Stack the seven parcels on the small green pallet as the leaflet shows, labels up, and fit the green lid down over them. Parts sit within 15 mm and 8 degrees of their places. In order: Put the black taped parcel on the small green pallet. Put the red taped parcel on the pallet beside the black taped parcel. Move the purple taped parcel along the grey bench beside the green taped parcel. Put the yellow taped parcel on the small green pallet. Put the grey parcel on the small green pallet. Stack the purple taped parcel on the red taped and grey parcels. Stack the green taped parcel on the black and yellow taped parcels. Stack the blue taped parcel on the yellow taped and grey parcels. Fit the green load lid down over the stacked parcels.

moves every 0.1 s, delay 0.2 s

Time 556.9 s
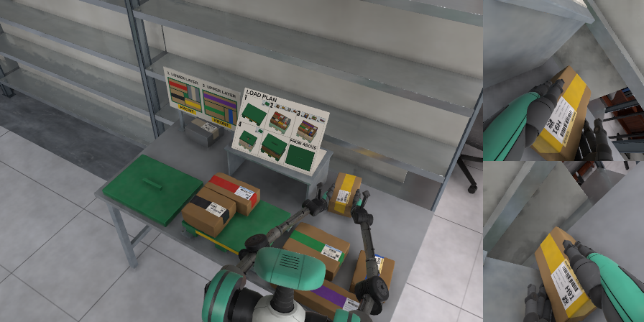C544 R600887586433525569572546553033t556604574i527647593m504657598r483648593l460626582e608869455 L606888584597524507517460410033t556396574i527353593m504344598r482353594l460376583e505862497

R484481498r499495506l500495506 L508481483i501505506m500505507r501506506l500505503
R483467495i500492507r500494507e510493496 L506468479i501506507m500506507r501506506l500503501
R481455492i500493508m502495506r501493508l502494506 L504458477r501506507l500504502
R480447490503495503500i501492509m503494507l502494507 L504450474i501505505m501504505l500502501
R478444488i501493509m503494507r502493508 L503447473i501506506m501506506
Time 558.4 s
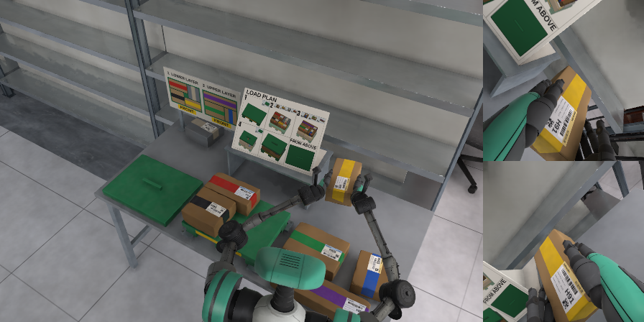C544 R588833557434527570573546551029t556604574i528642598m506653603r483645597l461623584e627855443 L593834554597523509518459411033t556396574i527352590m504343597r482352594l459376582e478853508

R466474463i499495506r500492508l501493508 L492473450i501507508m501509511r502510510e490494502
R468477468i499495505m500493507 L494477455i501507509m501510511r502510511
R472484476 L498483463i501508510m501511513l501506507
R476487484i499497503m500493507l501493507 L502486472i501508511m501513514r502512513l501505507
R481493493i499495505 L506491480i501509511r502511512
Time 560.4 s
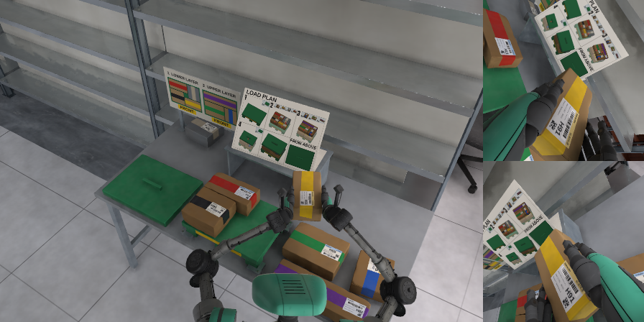C544 R543820522415528545553546571030t556604574i526644596m504654601r482646597l460624584e624851446 L547821521589524540546459421029t556396574i527357597m504348603r483357599l461379588e450848462

Rr502489511l502490510 Lm501512511r502509508l500501499 B470473559
Rr502488512l502489510 Lr502509509l500502500 B476479547
Ri501493507 Li498510510 B483485533
Rr503489510l502491508 Ll499502501 B491493517
Rr503490510 Li498511511l499502502
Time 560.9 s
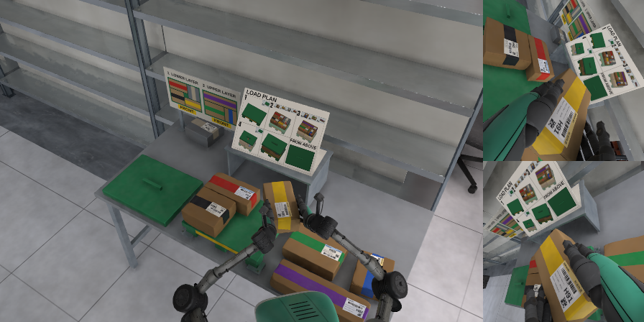C544 R525820508408528529539547579029t556604574i526643597m504653603r482644598l460621587e619851450 L529821508579524556561460431031t556396574i528355595m504346601r483354596l461377583e445848432

Li498512511r501511511l499502503
Rl502492507 Li498512512
Rm502492507r503490509 Ll499502504
Li498512512
Ri501494506m502493507r503491509l502493508 Li498513513m502514514l500503504
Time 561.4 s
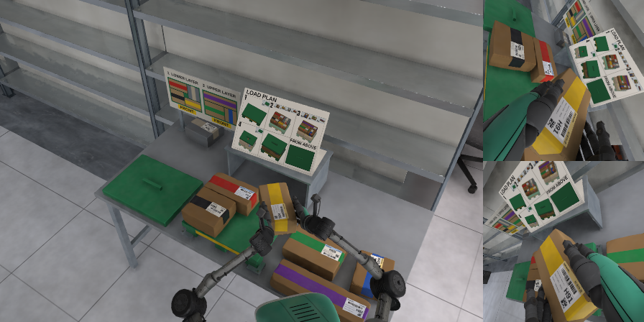C544 R524821508408528528538547580029t556604574i526643597m504653602r482644598l460622586e618851450 L528821508579524557561459432031t556396574i527355595m504346601r482354596l460377583e444848431

Rm502492508 Li498514513r502512512
Rm502491509l503492508 Ll500503504
Rm502491509l503492508 Li498514513l500503504
Li498514513m501514513
R497499498500498501500 L502499499500500499500r501511511
R487498498501493503500i501493507 L508498500501501498500i497514514
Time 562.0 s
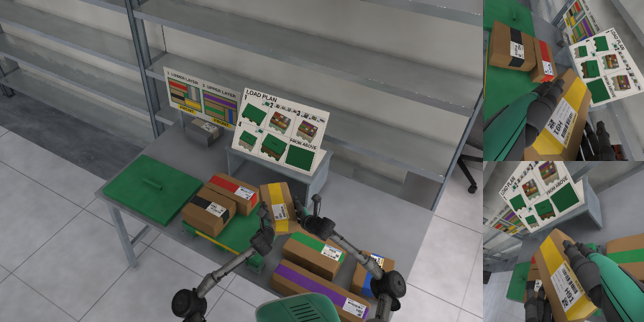C544 R524821508408528528538547580030t556604574i527644596m504653601r482645597l460623585e618851450 L528821508579524557561459432030t556396574i527356596m505347602r483355598l460377585e444848431

R477496497502485507500 L515497501502502495500l500501501
R473497496502479508500m502495505r502492507l501495505 L514498500502499494500i498508508m501510509r501508507l500499499
R473497496502478507500r502492508l501494506 L511499500502494496500m502510510r502508508l501500500
R472499496501476507500m502491510 L508500502502491496500i499511510
R471502496501474506500 L505503505502489496500m502512511
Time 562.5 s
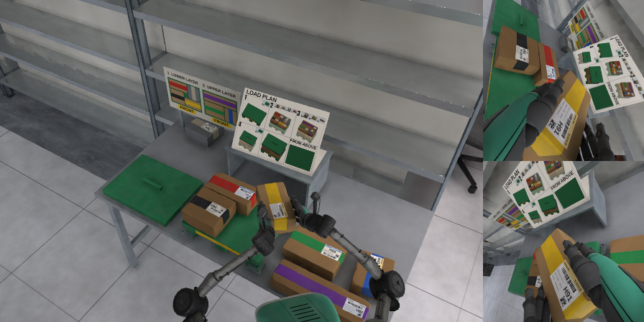C544 R521821508406528517529547583031t556604574i527644595m505654601r483645597l461622586e617852450 L525821510572524565569460440029t556396574i526357597m504347603r482355598l460376584e447847432

R471506497501473506500m501491510r502490510l501493506 L503508508502488496500m501511511r501510510
R471511497501473507500i501492509 L502513509503488497500l500503504
R472518497500473507500l500494506 L501519510503488497500m501512511r501510510l500504504e518522505
R472525497499473507500 L500526511504488496500e522535504
R472534497499473506500i501490511 L499536513504488496500r501511511e521542501
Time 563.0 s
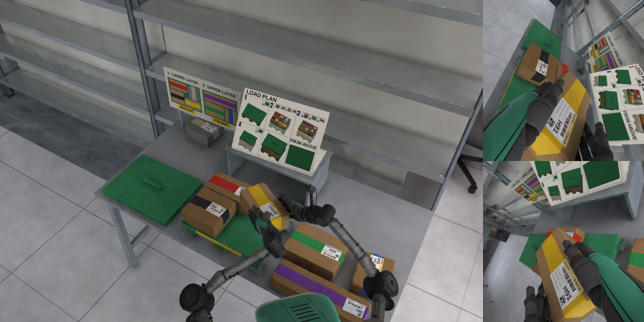C544 R515825510405527487501547588032t556604574i527645594m505655600r483646597l461622585e611856452 L519825513547525585585461464030t556396574i526356596m504346601r482354596l460375582e454848435

R472543496499475506500r502489511 L498544515504489497500i499512512l500504504
R473548495499477506500i501489512 L498549514504491497500m502512512l500505506
R475548493498479505500i501488512m501489511l500494506 L499548513505493497500l500506507
R478542491497482505500 L502542511505496497500i500513512r502511511
R480535489497484505500i501488513m501489512r502488511 L503534510504499497500l500505506
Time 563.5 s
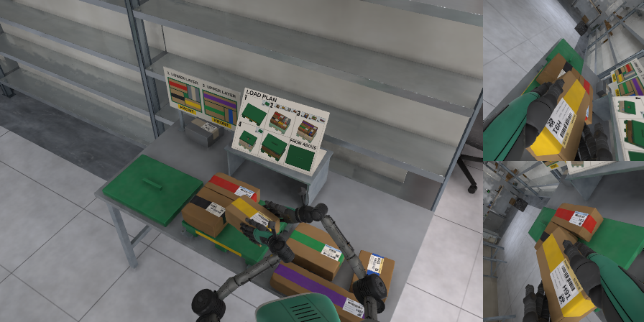C544 R508845514413526459473546585032t556604574i527646594m504655600r483646597l461622586e602865452 L511846518519525595592462491030t556396574i526356597m504347602r482354597l460376583e461863435

R482526488497486505500i501487513m501488512 L505525510505501497500r502511511e504522493
R483517487497488504500l499495505 L506517509505503497500i501512511l500506507e504520493
R484507485 L508507508
Ri501487513m502488512r502488511 L508499507r502511510
Rr502488512 Ll501506507
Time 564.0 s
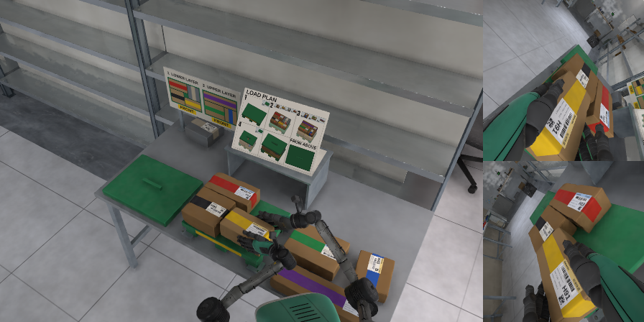C544 R506860515418525449464545581031t556604574i527644596m504654601r483645597l460622586e598869452 L508862520508526596593462502029t556396574i526357597m504347603r482355597l460376584e464872433

R487498484i501486513l499496504 Lm502511510r502511510
Rm502487512
R485501485496490505500i501486514 L507499508506506498500m502510510r502512511l501507507
R482506486497488505500m501487512l499497504 L504503509507504498500i502512511e499510496
R480509487498487505500i500486514l499497503 L502506511507503499500e501514494
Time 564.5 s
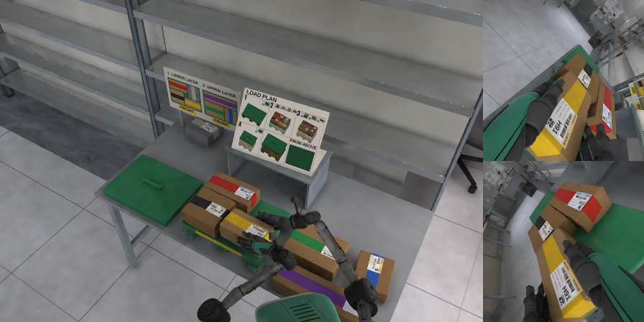C544 R506861515418526450464545582030t556604574i527644596m505654601r483645598l460622586e597869452 L508862520508526596592462503029t556396574i526357597m504348603r482356598l460376584e464872433

R480510487498488505500i500486513m501487513 L502507511507504499500e501515493
R482509486497489505500 L503506511507505499500m503509509e500513493
R484509484497490504500i500486513r501489511 L506506509507506498500l501507507e499512494
R485506483i500486513 L508503508i502512511e498508495
R486503483r501490510l500499501 Le497505497
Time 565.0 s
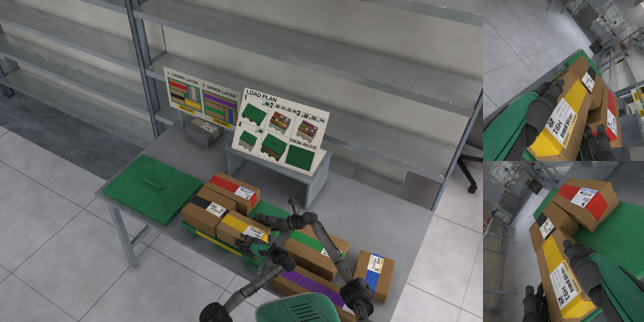C544 R503866517420525446459542581030t556604574i527644597m505653602r483644599l460621588e593869452 L505867521502524597593464507029t556396574i526357597m505348603r482356598l460377584e466878430

Rr501490509 L508498509m501508508r501511511
Rl500499500 Ll500507508
Rl499499500 L508497509i500511511m500508507
R487501485m500488511r500491509l499499499 L507497508505507497500r500510510
R491500488496493502500i499486513l499499499 L506498506504505498500m499507507l500508508
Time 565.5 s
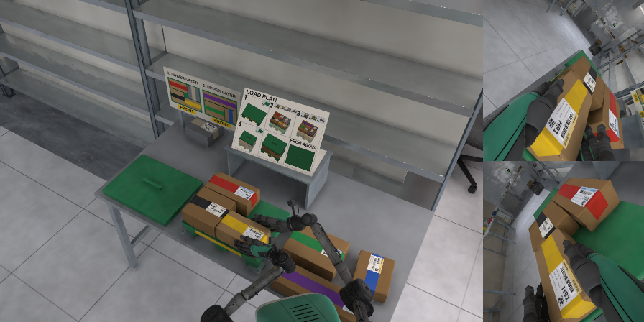C544 R503867517420526446458541581030t556604574i528644597m505653602r483644599l461621588e593870452 L505868521501523597593465507029t556396574i528357597m506348603r484356598l461376585e466878430

R494500492498496501500r500492508l499500498 L504499504503503499500m499508508e502506497
R498499496499497501500m499489511l499501497 L502499502502503499500i499510510m499506506r499509508e503509496
R501499501498497501500r500493506l499503495 L500499498r499508507l499506506
R505498505496494502500i499489509l500503495 L497498492504506497500i499508508m499502502
R507496507496492502500i499490508m500495504r500497502 L494497488504508497500i499507507r500504504l500504504
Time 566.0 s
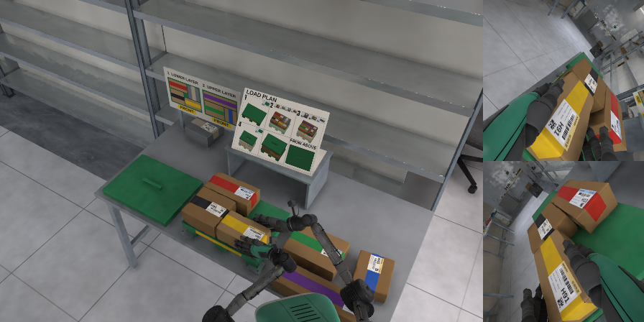C544 R503867518419527448460539583026t556604574i527640601m505649607r483640603l460620589e594870452 L504869520499525597594466509025t556396574i527361602m505352607r483360603l461380589e468880429

R507493506496492502500i499491507m500498501r499502498l500502497 L494494489504507498500i499505504m500496497r500500501l500502502
R505487504i499495504m500501499r499508493l500502498 L496488493503505498500i500501501m500494494r500497497l500497497
R503477501499497501500i500498502m500507494r500508493 L498477497i500498498r500494494l500495495
R501468499i500501499m500508492r500505495l500502497 L499469498i500496496m500497496r500494494l500495495
R500463499i501505496m500507493 L500464499i500494494r500494494l500496495
